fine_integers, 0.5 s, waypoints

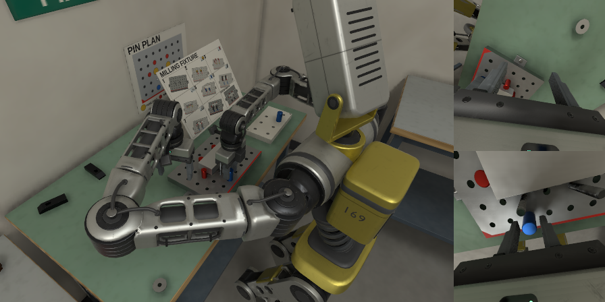R 324 45 62, 0 0 -100, 17 -99 0, 36. L 378 227 158, 0 0 -100, 86 50 0, 76. Base. Camera -83 535 740, 48 -56 -67, -74 -67 2
32437,4531,6187,31292,2648,-18,3611,37845,22657,15804,15616,27224,37,7574,0,0,0

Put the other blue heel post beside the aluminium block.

33062,1459,11700,31302,2509,7,3611,37866,22649,15778,15617,27224,36,7574,0,0,-3
